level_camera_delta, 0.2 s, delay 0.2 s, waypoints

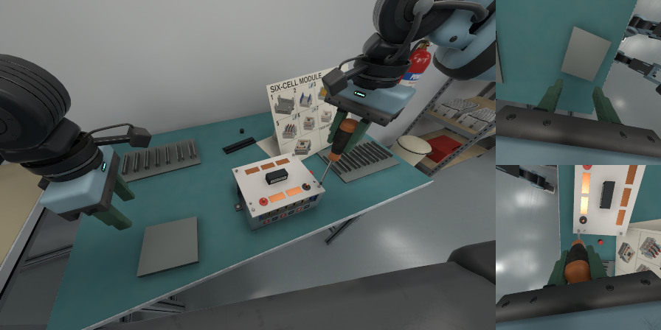R 197 222 274, 1 100 -1, -61 1 80, 29. L -232 284 152, 0 100 -1, 35 -1 -94, 52. Base. Head -9 47. Camera 477, 0 73 68, 100 0 0

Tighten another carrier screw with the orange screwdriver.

R501500499499394500471 L500500500 B500501500
